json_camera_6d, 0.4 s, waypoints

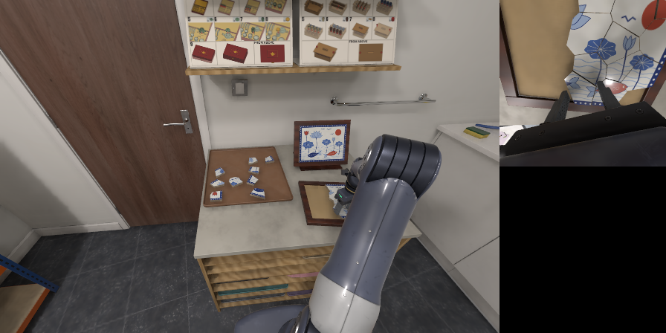R 397 182 777, 0 78 63, 94 -22 27, 55. Base. Camera 1492, 0 -77 -63
{"arm": {"position": [0.397, 0.182, 0.777], "rotation": [-0.352, -0.590, 0.727, 0.936, -0.223, 0.272], "gripper": 0.055}, "base": [0.000, 0.000, 0.000]}

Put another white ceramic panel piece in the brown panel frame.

{"arm": {"position": [0.397, 0.179, 0.776], "rotation": [-0.354, -0.589, 0.726, 0.935, -0.224, 0.274], "gripper": 0.065}, "base": [0.000, 0.000, 0.000]}
